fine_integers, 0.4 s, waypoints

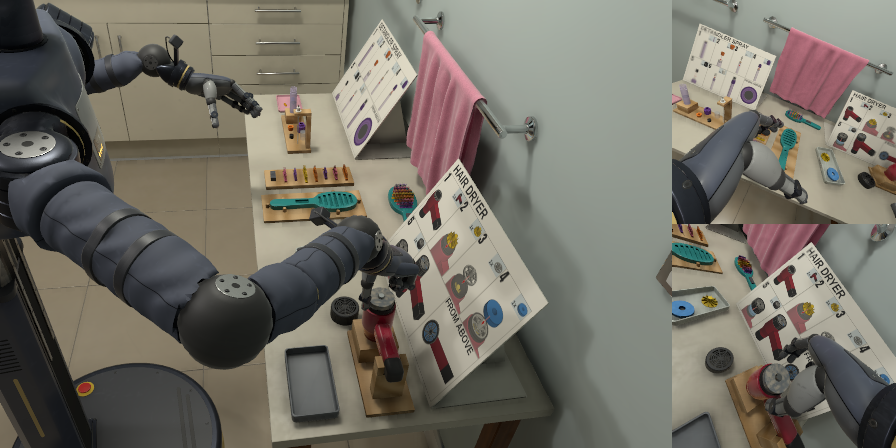R 567 -236 165, 0 0 -100, 89 46 0, 68, tips 15 5 125, 24 88 125, 7 88 125, -10 40 66, -22 39 59. L 399 302 252, 34 -74 -58, -91 -42 0, 96, tips 15 12 123, 21 -106 124, 4 -106 125, -13 -107 122, -28 -104 102. Base. Camera 229 -886 909, 27 73 -63, 95 -30 6
56716,-23596,16531,-16340,-26804,21,6793,1520,532,12469,2415,8843,12548,655,8807,12499,-1024,4025,6562,-2175,3946,5903,39924,30169,25215,20387,-13031,10553,9600,1506,1198,12309,2110,-10565,12424,398,-10619,12530,-1254,-10691,12154,-2814,-10436,10223,0,0,0

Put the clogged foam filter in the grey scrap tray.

56798,-23603,15564,-16379,-26818,18,6789,1517,560,12471,2413,8860,12548,652,8823,12501,-1029,4014,6560,-2096,3960,5855,39909,30180,25248,20382,-13034,10552,9600,1503,1197,12309,2111,-10565,12424,398,-10618,12530,-1256,-10691,12154,-2816,-10435,10223,-4,2,1
